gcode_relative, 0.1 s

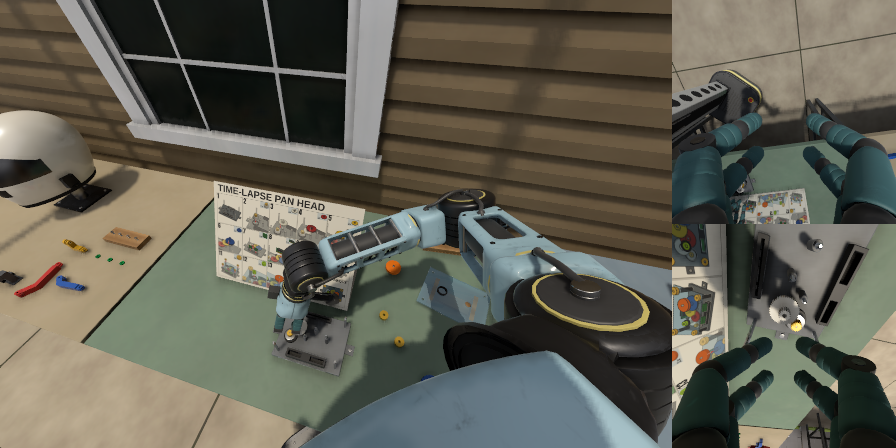R 367 -51 112, 14 23 -96, -86 51 0, 21, tips 19 -18 131, 19 19 132, -19 18 131, -19 -19 131. L 236 472 371, 0 0 -100, 82 57 0, 40, tips 19 28 131, 19 -28 131, -19 -28 131, -19 27 131. Base. Head -30 48. Camera 120 -38 676, 58 -34 -74, -50 -87 0

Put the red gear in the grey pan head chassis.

T1 G91 G1 X-0.4 Y0.0 Z1.5 A0.0 B0.0 C0.0 S20.4
T2 G91 G1 X0.0 Y0.0 Z0.0 A0.0 B0.0 C0.0 S40.4
